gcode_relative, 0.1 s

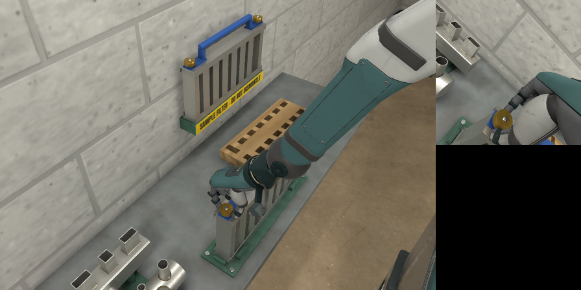R 71 -486 196, 0 1 -100, 0 -100 -1, 17, tips 17 25 124, 15 70 125, 6 45 69. Base. Camera 500 -213 844, -61 -42 -67, -58 82 0

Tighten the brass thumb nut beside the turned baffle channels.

G91 G1 X0.0 Y0.0 Z0.0 A0.0 B0.0 C0.0 S15.5
M100 (thumb) -7.6 2.4 0.0
M100 (index) 5.7 -2.6 -0.1
